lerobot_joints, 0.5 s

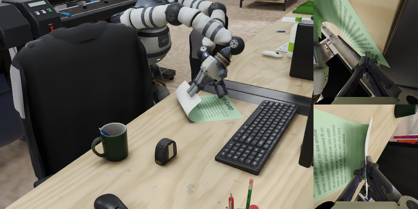R joints 120 0 -1 44 -31 -96 -133, 446 -345 70, -47 -51 -72, -49 -53 69, 1. L joints 106 -9 57 80 14 37 -19, 506 -209 26, 67 -59 -45, 13 69 -71, 0. Torso joints 428. Camera 982 -1301 594, -53 71 -46, 81 58 -4
{"right_j1.pos": 119.8, "right_j2.pos": 0.5, "right_j3.pos": -0.8, "right_j4.pos": 43.9, "right_j5.pos": -30.9, "right_j6.pos": -95.7, "right_j7.pos": -132.6, "right_grip.pos": 1, "left_j1.pos": 105.6, "left_j2.pos": -8.7, "left_j3.pos": 57.1, "left_j4.pos": 79.6, "left_j5.pos": 14.4, "left_j6.pos": 37.4, "left_j7.pos": -18.6, "left_grip.pos": 0, "t1.pos": 428.2}

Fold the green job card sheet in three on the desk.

{"right_j1.pos": 113.9, "right_j2.pos": 1.9, "right_j3.pos": 2.6, "right_j4.pos": 28.6, "right_j5.pos": -26.4, "right_j6.pos": -98.1, "right_j7.pos": -132.8, "right_grip.pos": 35, "left_j1.pos": 105.3, "left_j2.pos": -9.2, "left_j3.pos": 56.6, "left_j4.pos": 78.8, "left_j5.pos": 15.0, "left_j6.pos": 37.0, "left_j7.pos": -19.0, "left_grip.pos": 0, "t1.pos": 427.4}
